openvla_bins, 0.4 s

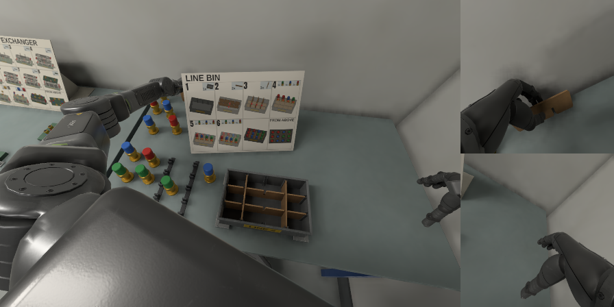R 494 119 461, 0 56 83, 46 -73 50, 96, tips 15 -12 123, 21 106 124, 4 106 125, -13 107 122, -28 104 102. L -167 -284 887, 32 32 89, -15 95 -28, 17, tips 15 -31 124, 24 -63 125, 6 -63 125, -10 -40 66, -21 -39 60. Base. Head 28 56. Camera 1475, 0 -56 -83

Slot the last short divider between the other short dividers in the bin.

128 128 128 128 128 128 255 128 128 128 128 128 128 128 128 128 128 128 128 128 128 128 128 128 128 128 128 128 23 128 125 128 128 131 128 128 132 128 128 128 128 128 128 128 128 128 128 128 128
